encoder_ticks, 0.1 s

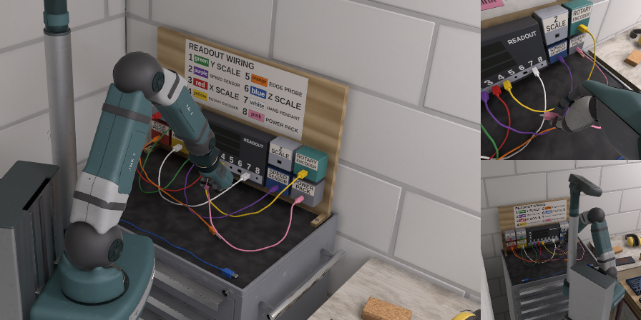R joints -71 21 119 11 80, 200 516 107, -47 47 -75, 88 13 -46, 0, tips 16 36 125, 21 58 126, 5 40 64. Torso joints 732. Base. Camera 471 -1155 1118, -10 87 -48, 99 15 6
1241,2291,3402,2173,2959,0,16,36,125,21,58,126,5,40,64,732,0,0,2048

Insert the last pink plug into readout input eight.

1249,2294,3390,2196,3004,0,20,52,120,20,46,121,5,40,64,732,0,0,2048
